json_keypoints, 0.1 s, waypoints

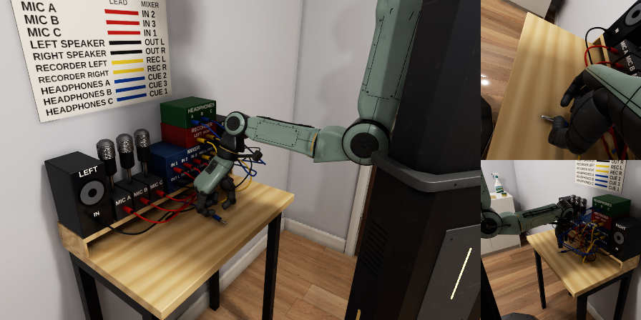R 299 312 41, 4 -19 -98, -24 95 -19, 11, tips 22 35 129, 23 78 131, 8 52 89, -14 49 80. Base. Camera -464 469 539, 88 -25 -39, -27 -96 2
{"arm": {"points": [294.7, 334.2, 159.3, 302.7, 297.1, 44.4, 295.4, 326.1, 38.6], "thumb": [22.5, 35.4, 128.9], "index": [23.5, 77.7, 130.5], "middle": [8.1, 52.4, 89.2], "ring": [-13.5, 48.5, 80.0]}, "base": [0.0, 0.0, 0.000]}

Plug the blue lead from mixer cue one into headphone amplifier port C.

{"arm": {"points": [306.1, 331.5, 135.7, 319.4, 300.0, 19.7, 307.9, 327.7, 14.9], "thumb": [22.4, 35.6, 128.9], "index": [23.0, 78.2, 130.4], "middle": [8.1, 52.5, 88.6], "ring": [-13.5, 47.9, 79.8]}, "base": [-0.1, 0.0, 0.000]}
